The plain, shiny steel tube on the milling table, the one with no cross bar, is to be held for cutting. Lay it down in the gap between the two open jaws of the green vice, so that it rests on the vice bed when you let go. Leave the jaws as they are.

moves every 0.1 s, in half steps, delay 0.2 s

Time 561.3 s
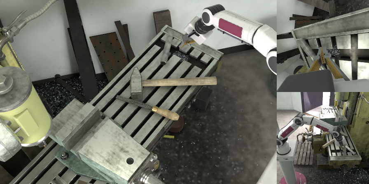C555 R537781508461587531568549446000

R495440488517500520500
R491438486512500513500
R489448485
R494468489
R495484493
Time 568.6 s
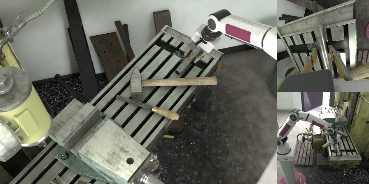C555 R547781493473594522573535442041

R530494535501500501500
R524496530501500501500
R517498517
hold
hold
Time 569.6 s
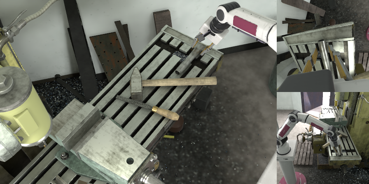C555 R554779502472593522573536442041

hold
R500504500499500499500
hold
R500500500500500500460
hold
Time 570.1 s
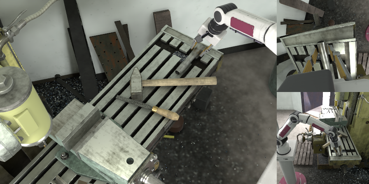C555 R554782502474594522573534441041

hold
hold
hold
hold
R500500500503500503500
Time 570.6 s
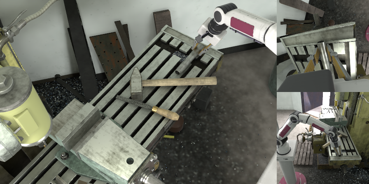C555 R554782503473594522573535441028

R501498499509500511500
R501494499515500519500
R501488496518500524500
R501476496521498527500
R500464494520498529500
R498452493518500524500
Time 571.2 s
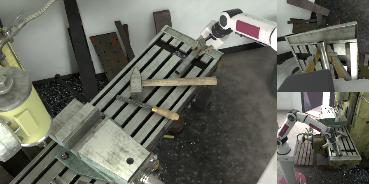C555 R554781502463587531568549446028

R495442488512500519500
R492442485508500512500
R491450486503500508500
R491468489
hold
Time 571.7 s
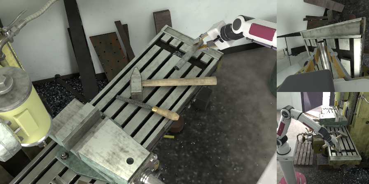C555 R553771500450577541560564453028

hold
hold
R489484488
R476470476
R456452456500500503500
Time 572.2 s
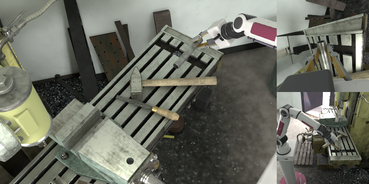C555 R552767499449576541559565453028

R443446444500500506500
R428442430
R421444424503500505500
R416450417503498505500
R414456413503498505500
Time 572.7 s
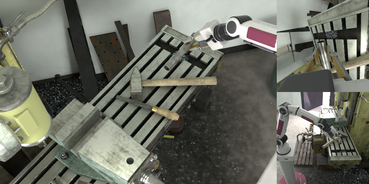C555 R540756487448574542558567453028

R412464413502498507500
R410466412502500507500
R410472412502500507500
R410476409
R409482410502498504500
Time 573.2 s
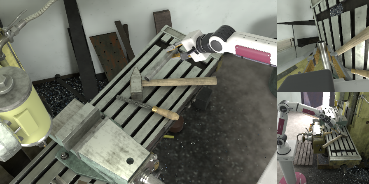C555 R520747467446571545556570456028

R409484410
R409486410
R410488409499500504500
R408492407
R407494409
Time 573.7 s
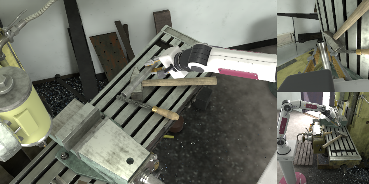C555 R497743444445569546555572457028

R407496409
R409496410
R409498410
R410500412
R419502420
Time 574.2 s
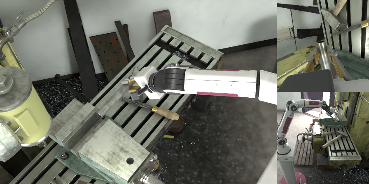C555 R478743425444569546554572457028

R430502432500498503500
R446500449
R463500464
R480498480
hold
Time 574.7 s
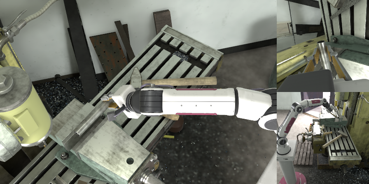C555 R461743409444569546554572457028

hold
hold
hold
R500516500497500497500
R500536500494500495500
R499556501493500493500
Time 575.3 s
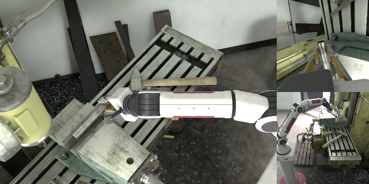C555 R460744407444569546555572457028

R500562500493500493500
R500564500494500495500
R500560500496500496500
R500548500496500499500
R500538500496500499500
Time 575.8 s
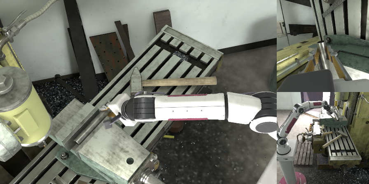C555 R459757407448574543558567455028

R501526499
R501516499
R501506499
hold
hold
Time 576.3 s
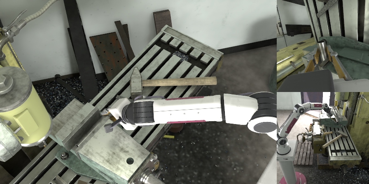C555 R459764407448575541559566453028

R500498500499500501500
hold
hold
hold
R500500500500500500521
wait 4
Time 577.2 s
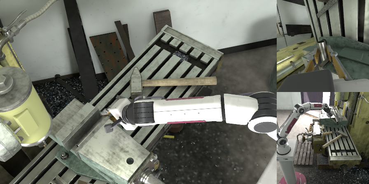C555 R459763407448575542559566454032

hold
R504496498501500499504
R514488494500500497500
R528472490500500497507
R546454490
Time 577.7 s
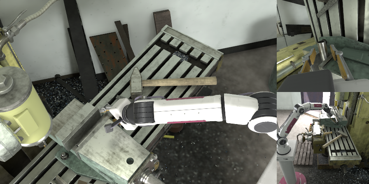C555 R460763407449575542559566454054

R562440494500500500506
R574436502
R576438509500500500503
R566450513
R549464511
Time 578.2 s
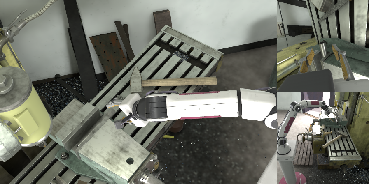C555 R470753406449575542559566454067

R526482507
hold
hold
hold
hold
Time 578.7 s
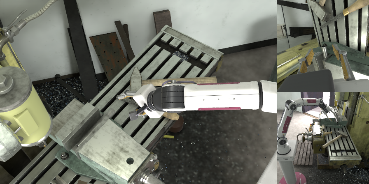C555 R480745408449575542559566454070

hold
hold
hold
hold
hold
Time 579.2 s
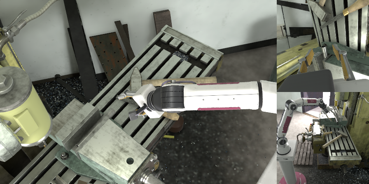C555 R480745408449575542559566454070

hold
hold
hold
hold
hold
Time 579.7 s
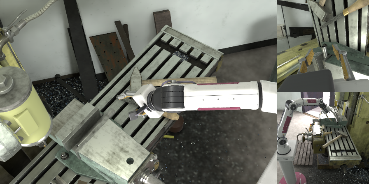C555 R480745408449575542559566454070

done
